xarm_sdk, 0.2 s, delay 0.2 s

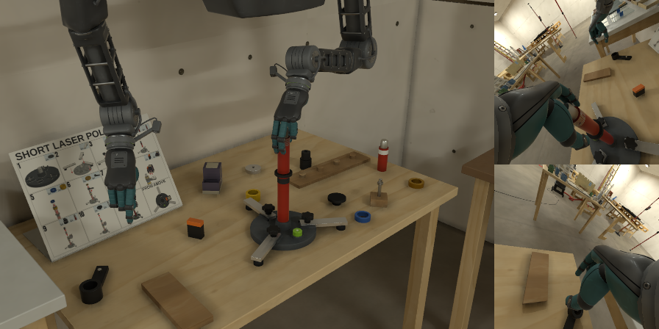R 133 -533 213, 0 0 -100, 83 -56 0, 29, tips 15 16 124, 15 77 126, 6 43 74, -10 40 66. L 175 -107 269, 0 0 -100, -49 87 0, 61, tips 15 -9 124, 24 -84 125, 6 -85 125, -10 -40 66. Base. Camera 1107 -971 805, -71 56 -42, 63 78 -2
right.set_servo_cartesian([132.7, -532.9, 213.0, -179.8, 0.0, 56.0])
right.set_gripper_position(257)
right.move_thumb(14.5, 16.2, 124.1)
right.move_index(15.1, 77.0, 125.6)
right.move_middle(6.1, 43.5, 74.0)
right.move_ring(-10.0, 40.2, 65.9)
left.set_servo_cartesian([175.1, -106.8, 269.1, 179.9, 0.0, -150.4])
left.set_gripper_position(536)
left.move_thumb(15.1, -8.9, 124.3)
left.move_index(24.2, -84.4, 125.5)
left.move_middle(6.3, -84.6, 125.2)
left.move_ring(-9.9, -40.1, 65.6)
base.move(0.0, 0.0, 0.0)

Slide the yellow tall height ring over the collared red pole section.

right.set_servo_cartesian([132.7, -533.0, 213.1, -179.8, 0.0, 56.0])
right.set_gripper_position(256)
right.move_thumb(14.8, 16.1, 124.1)
right.move_index(15.3, 76.9, 125.3)
right.move_middle(6.0, 43.5, 74.2)
right.move_ring(-10.0, 40.2, 65.3)
left.set_servo_cartesian([139.9, -126.2, 301.6, 180.0, 0.0, -150.4])
left.set_gripper_position(540)
left.move_thumb(15.3, -9.2, 124.4)
left.move_index(24.2, -84.8, 125.6)
left.move_middle(6.3, -85.2, 125.2)
left.move_ring(-9.9, -40.1, 65.7)
base.move(0.0, 0.2, 0.0)
